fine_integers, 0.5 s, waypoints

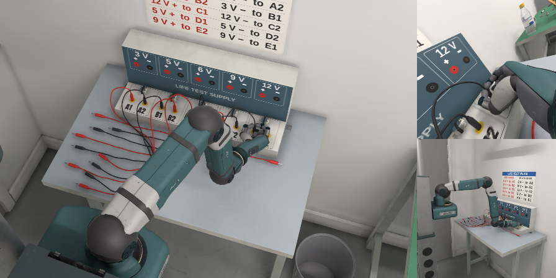R 693 -160 76, 91 34 -22, 35 -94 0, 0, tips 18 35 107, 19 53 109, 6 43 74. Base. Camera -316 -374 1517, 52 20 -83, 36 -93 0
69293,-15988,7580,-22605,-4093,-18052,0,1774,3540,10725,1897,5322,10891,641,4342,7432,0,0,0

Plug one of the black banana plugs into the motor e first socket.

69293,-15988,6180,-22607,-4087,-17995,12,1995,5305,9549,2287,3596,9565,643,4349,6955,-1,-1,1
